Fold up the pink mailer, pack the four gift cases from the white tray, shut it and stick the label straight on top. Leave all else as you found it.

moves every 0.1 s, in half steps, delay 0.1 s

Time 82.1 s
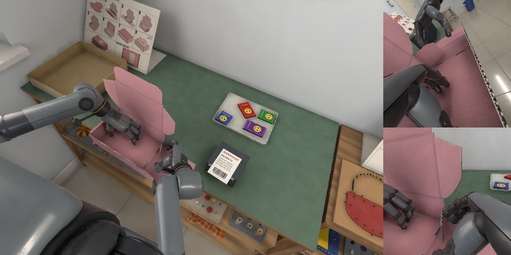C553 R485672348437572530538496592059t517511624i527587625m506587624r484585621e506637222 L445682373501600501403500524084t517505624i528404625m506405624r483403621e353629327

R461502530499490514500t500497500m500499500 Lt500496501m500495502
R500500498494504507500t499493500i500502500m500499500 Lm500494502
R538498459491522502500t500497500i500499500m500497500r500497500 Lt500496500m500494501
R554498442490526498500t500501499m500500501 Lt499495500
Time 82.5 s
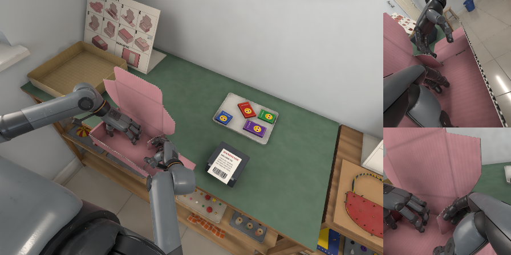C553 R478672350429564528537500593053t517514624i527582625m506585624r484584621e505638224 L445682373501600501403501524084t517505624i528404625m506405624r483403621e353628327

R553500444491522494500t500500499i500499500m500498500r500498500 Lm500493501
R546502459490510488500t500499500
R537502471491498484500t500495500i500503500m500501500r500503500
R528502475494492482500i500504500
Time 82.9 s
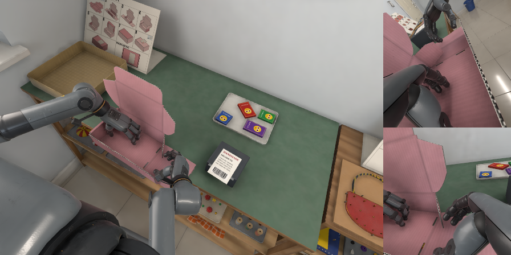C553 R489672337438571533550503586053t517512623i527581625m506583624r484582621e500632211 L445682373501600501403501524084t517504623i528404625m506403624r483403621e353628327

R520504476495494485500i500503500
R505504477498500491500t500493500i501506500m500506500r499506500
R495504478501504496500t500498500i500502500m500502500r500502500
R490506479502506498500t500494500i501506500m500506500r499506500 Lm500493501
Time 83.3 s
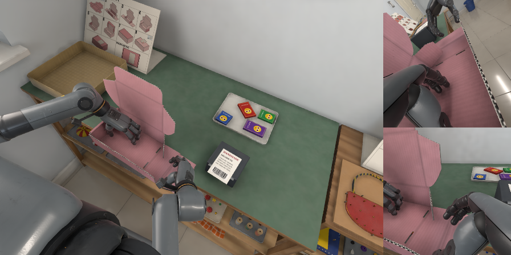C553 R493672332444577530548501588061t517508623i527585625m506586625r484586621e500630207 L445682373501600501403501524084t517504623i528404625m506404624r483403621e352628327

R490506481502508500500t500498500i500502500m500501500r500502500 Lt500495501
R485504495502516502500t500493500i501507500m500507500r499507500
R479502512503524505500t500498500i500501500m500502500r500501500e407504502
R475502519503530507500t500494500i501506500m500506500r499506500e401502511
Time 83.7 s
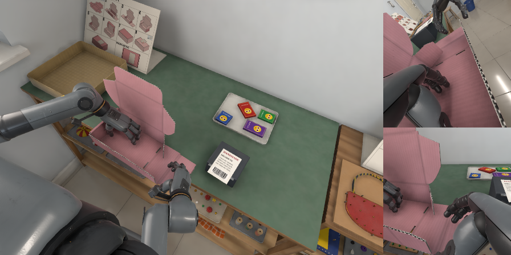C553 R490673328447576536555499583071t517503623i528591625m506591625r483591621e490628202 L445682373501600501403501524084t517504623i528404625m506404625r483403621e353628327

R475502519503530507500t500498500i500502500m500502500r500502500e405496514
R476502517505530505500t500493500i501507500m500507500r499507500e404488518 Lm500493501
R479502520505528505500t500498500i500502500m500502500r500502500e413486522 Lt499495502
R495500534505514507500t500496500i500503500m500504500r500504500e476510525 Lm500492501
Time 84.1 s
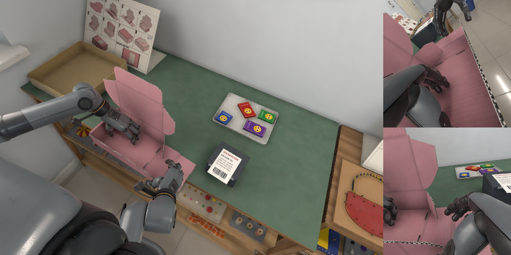C553 R485673331453573550573500568082t517498623i528596625m506596625r483596621e468627205 L445682373501600501403501524084t517504623i528404625m506403625r483403621e353629327

R512500550504502509500t500501500i500498500m500499500r500499500e545536526
R519502553506494511500t500505501e576542525 Lt500499500m500495500
R514502548506492511500t500501500r500499500e581534522 Lt500496501i500503501m500501500
R498502536505490507500i500496500m500496500r500496500e576524517 Lt500490501i500506501m500502500
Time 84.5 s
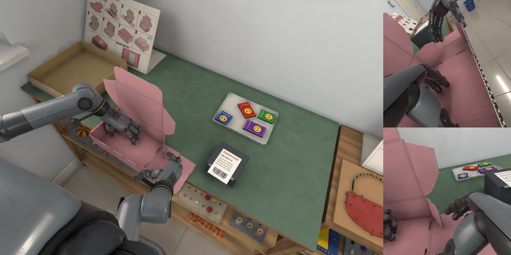C553 R485673341450566555575503566086t516495623i528596625m506598625r483597621e477634212 L445682373501600501403501524083t517503624i528404625m506404625r483403621e353629327

R485502530505486507500i500495500 Lt500486501i499508501m500503500
R480502526507486508500m500496500r500496500 Li500506500
R482502525507486508500i500495500m500494500r501494500 Lt500487501i500505500
R483502521505484507500i500495500r500496500 Lt500489501i500503500m500502501
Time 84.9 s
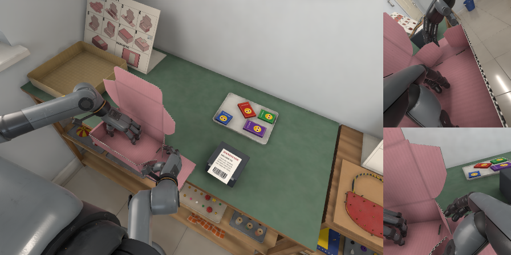C553 R483672346442562553569503572081t515495623i528592625m506594625r483594621e487636214 L445682373501600501403500524082t517504624i528406625m506405624r483403621e353629327

R484502519505486507500i500495500m500495500r500496500 Lt500492501i500501500m500501501
R472502525503490505500i500496500m500495500r500496500 L496524501t500493501i500500501m500500501
R458502532502494502500t503514501i500496500m500498499r500502500 Lt500495501i500499500
R454502533502498500500t504528501i499490500m500497499 Lt500496501i500498500m500499501
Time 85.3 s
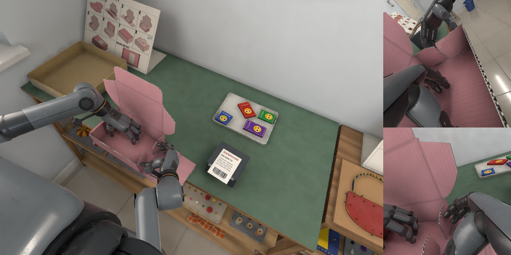C553 R477672350433557548560504580074t514496623i527586625m506587625r484588621e496638220 L445682373501600501403500524081t517504624i528407626m506405624r483403621e353629327

R461502528t503527500i499491500m500497499 Lt500497500
R471502522500498498500t501509500i500498501m500501500r500503500
R477502520500496498500t500486501i501512501m500509501r500505500 Lt500498500i500498500
R487504512t499474500i502517500m500513501r499506500 Lm500499501
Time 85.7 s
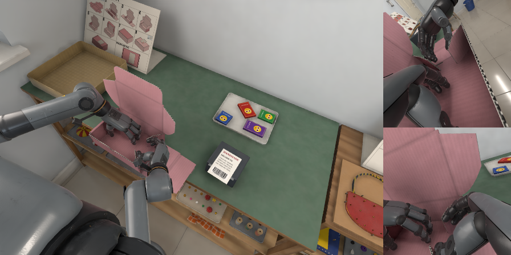C553 R470672354433557548559502580042t517523624i526578625m506584624r483592621e491640223 L445682373501600501403500524082t517504624i528406625m506404624r483403621e353629327

Rt500475498i502518499m500511500
R501502504t500481497i501514498 Lt500498501
Rt500486497i501510498
Ri501506498
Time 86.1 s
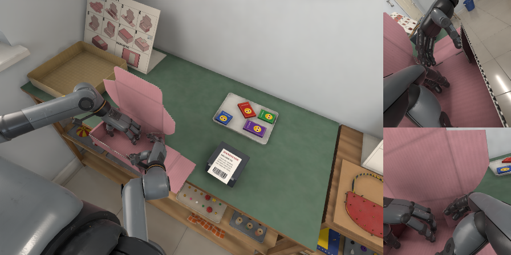C553 R468672356433557547559502581087t517494623i528599625m506598625r483598621e490641224 L445682373501600501403500524083t517504624i528404625m506405624r483403621e353629327

Lt500498500
R501502504t500496499i500502500 Lt500496501i500501500m500499501
R501504506t500497499i500501500 Lt500494501i500502500
Rt500498499i500499500 Lt500495501i500501500
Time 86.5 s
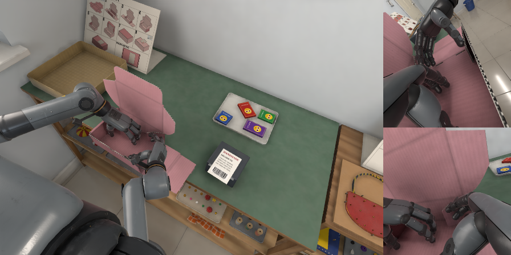C553 R468673356433557547559502581092t517491623i529602624m506598624r483598621e490641224 L445682373501600501403500524083t517504624i528404625m506405624r483403621e353629327

Rt500499500i500499501
Rt500507501i500495501m500499500 Lt500496500
Rt500512502i499493501m500498500
R501502504t500513502i499493501m500497500
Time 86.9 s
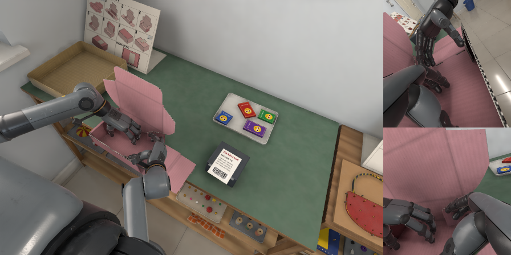C553 R469673356433557547559502581091t517492623i528600625m506598624r483598621e490641225 L445682373500600501403500524082t517504624i528405625m506405624r483403621e353629327

R506502501t500513501i500493501m500495500r500497500 Lt500497501
R525502487500498500500t500520500i499489501m500492500
R550502470500496500500t501523499i499487500m500491500r501493500 Lt500498501i500499500m500499501
R569500458502494500500t501528495i499483499m500489499 Lt500498500
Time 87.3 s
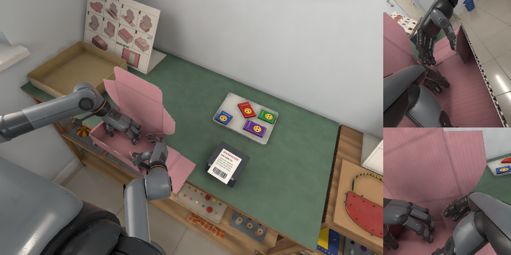C553 R471673354432557547558502581063t517511625i527589626m506593624r483595621e493640223 L445682373500600501403500524082t517504624i528405625m506405624r483403621e353629327

R574500453502494498500t501521494i499484497m500488499r501494500
R570500454505494495500t499487500i500500499m500493500r501488500 Lt500496500i500501500
R557500455510494490500t499481502i500504500m500495501r501487500 L496522501
R538500457523494480500t499477503i501511501m500503501r500496500 Lt500497501
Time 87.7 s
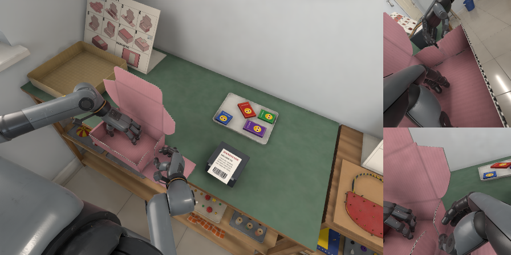C553 R486672344432557545554499584025t518534621i526572624m506579624r484587621e510632214 L445682373501600501403500524083t517504623i528404625m506405624r483403621e353629327

R518502457535494473500t499493500i500502500m500499500r500497500 Li500500499
R506506454542494468500t500493500i501506500m500505500r500505500 Li500499500
R499508451544492467500t500498500i500501500m500502500r500501500 Lt500498500
R495512448544492467500t500493500i501507500m500507500r499507499 L494520501
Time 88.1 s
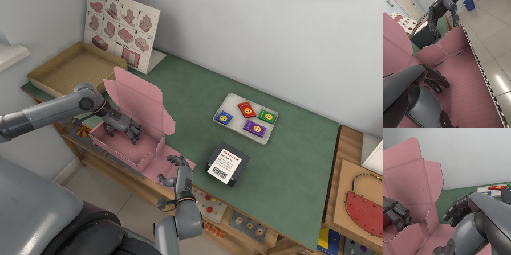C553 R492672334440557556547468582050t517514624i527580625m506580624r484580622e510625204 L445682373501600501403500524083t517504624i528405625m506405624r483403621e353629327

R495518450546494469500t500498500i500501500m500502500r500501499
R493524457547494471500t500493500i501506500m500506500r499506500 L496520501
R495526468549494472500t500497500i500502500m500502500r500502500e477522520
R496532479549496472500t500492500i501508500m500507500r499508500e482536537
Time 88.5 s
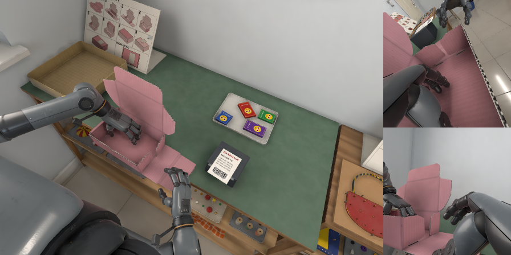C553 R492675323450547572532432566060t517508624i527585625m506585625r484585621e504624200 L445682373501600501403500524084t517504623i528404625m506405624r483403621e353629327

R496534489544496475500t500491500i501509500m500510500r499509500
R498522498528498486500
Rm500505500
hold
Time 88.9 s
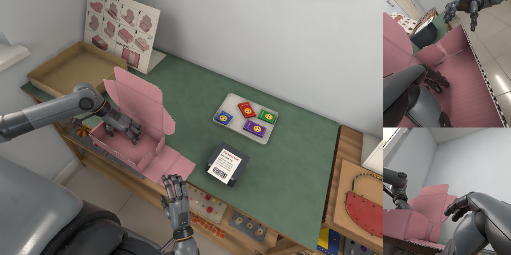C553 R492680320455531584517411542080t517498624i528595625m506596625r483595621e501630208 L445682373501600501403500524084t517504623i528404625m506405624r483403621e353629327

Rr500501500
hold
R499502504
hold
R497502503
hold
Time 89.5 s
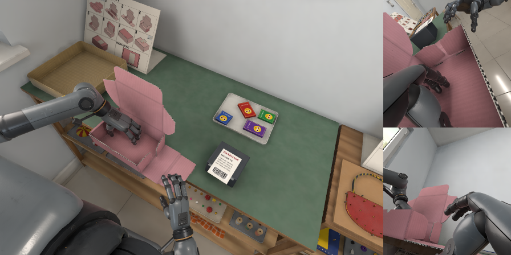C553 R492680320455531584517411542083t517497624i528596625m506597625r483597621e501630208 L445682373501600501403500524084t517504623i528404625m506405624r483403621e353629327

hold
hold
R507458504
R510416508i500501500r500499500
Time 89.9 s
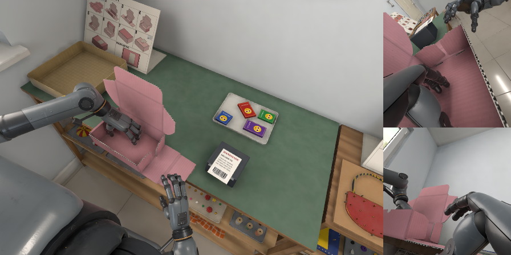C553 R492676320455531584517411542083t517497624i528596625m506597625r483597621e502629206 L445682373501600501403500524084t517504623i528404625m506405624r483403621e353629327

R500422527498500502500t500504501i500499500m500499500
R485446548495502503500t500501500
R474464564495504505500t500504501i500498500r500499500
R468474569492504507500t500499500m500498500r500499500
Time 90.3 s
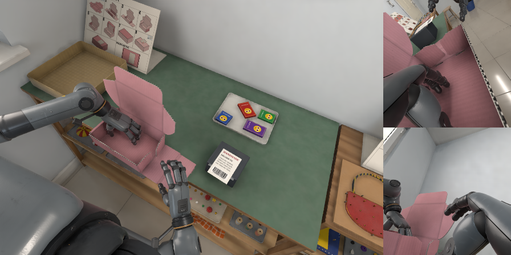C553 R490663327455532583518412544080t517499624i528595625m506596625r483596621e502627203 L445682373501600501403500524084t517504623i528404625m506405624r483403621e353629327

R466478572492504507500t500502500m500499500r500499500
R466478572493504505500t500509501i500496501m500497500r500498500
R464474570493502505500t500500499i500499500m500499500
R462474570492502507500t500503500i500497500m500497500r500498500
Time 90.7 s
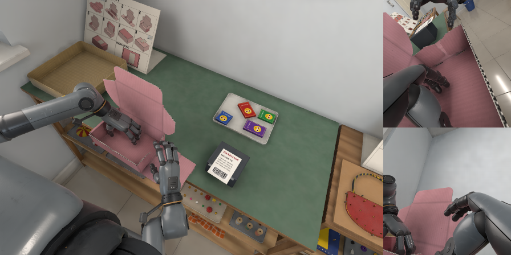C553 R482658342456535583524415548073t517504625i528592626m506594625r483594621e497632209 L445682373501600501403500524084t517504623i528404625m506405624r483403621e353629327

R462472570492504507500t500495499i500502499m500499500
R467474566493504505500t500502500i500500499m500498500
R487486559495502503500t501511500i500495500m500496500
R512498550t500501500i500499500m500499500
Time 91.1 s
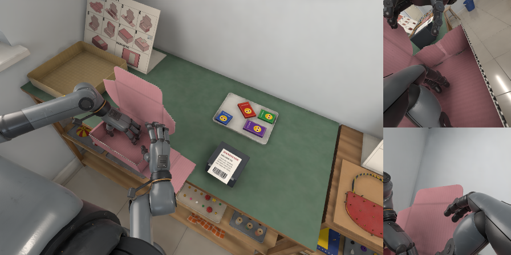C553 R474652356456537582528419552072t517503624i528592625m506592625r483593621e490638218 L445682374501600501403500524084t517504623i528404625m506405624r483403621e353629327

R532504532t500495499i500502500m500502500
R542504513
R543504507
R543504509
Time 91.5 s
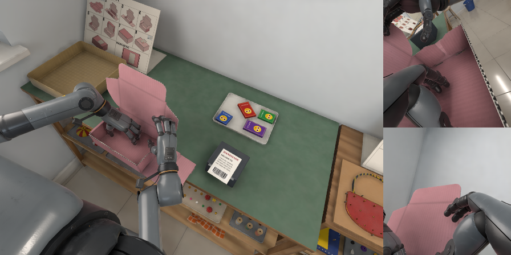C553 R481652361456537582528419552075t517501624i528592625m506593625r483592621e494640224 L445682374501600501403500524084t517504623i528404625m506405624r483403621e353629327

R541506511
R533506509r500502500
R490502488498502502500r500503500
R448498466r500504500
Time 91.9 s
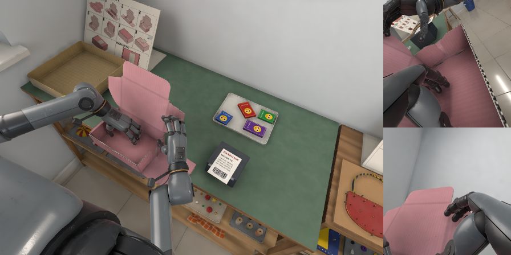C553 R488653362456537582528419552076t517501623i528593625m506593625r483592621e500640226 L445682374501600501403500524084t517504623i528404625m506405624r483403621e353629327

R447504453500500498500
R473510447503498497500t500499500i500501500m500501500
R502520443505496497500r500500499
R525528440507496495500t500498500i500502500m500502500r500500499
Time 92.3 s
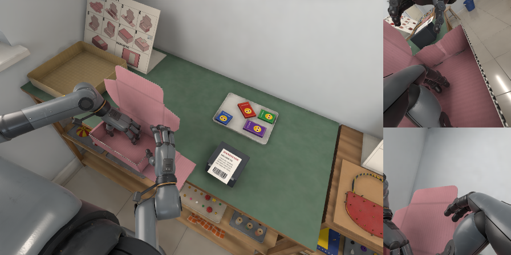C553 R479654350456537582527418551077t517500623i528593625m506593625r483595621e493637216 L445682374501600501403500524083t517504623i528404625m506404624r483403621e353629327

R534530440508496493500m500501500r500501500
R532530439508496493500m500502500
R532528439507496495500t500499500i500501500m500501500
R530526439507496495500t500499500i500501500m500502500r500501500
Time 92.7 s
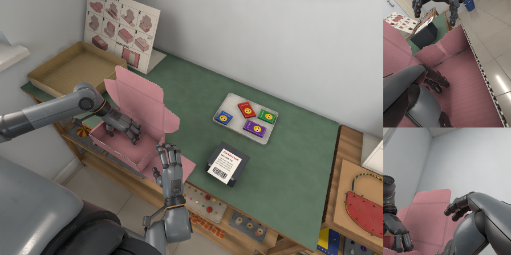C553 R486660336456534583522414546080t517498623i528595625m506595625r483596621e499631208 L445682374501600501403500524084t517504623i528404625m506405624r483403621e353629327

R528524437508496493500i500501500m500501500
R525528440505496495500t500499500i500501500
R517542459505498497500
R509560479
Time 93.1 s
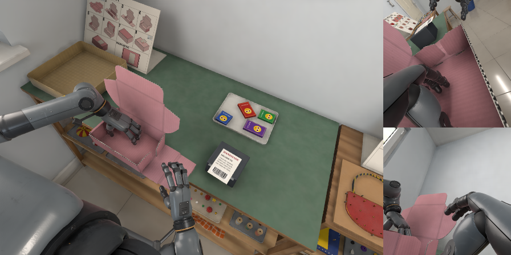C553 R492666322455531584517411543082t517497623i528596625m506596625r483596621e503625202 L445682374501600501403500524084t517504623i528404625m506405624r483403621e353629327

R500572498
R496572507500498500500
R498546508
hold
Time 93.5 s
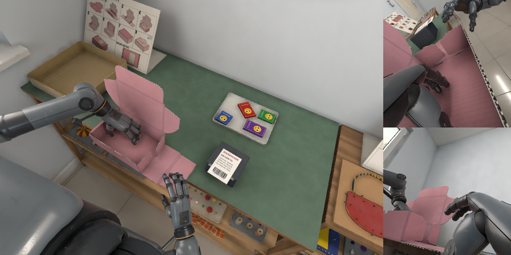C553 R493680321455530584517410541083t516497623i528596625m506596625r483596621e503631209 L445682374501600501403500524084t517504623i528404625m506405624r483403621e353629327

R500502502
hold
hold
hold
hold
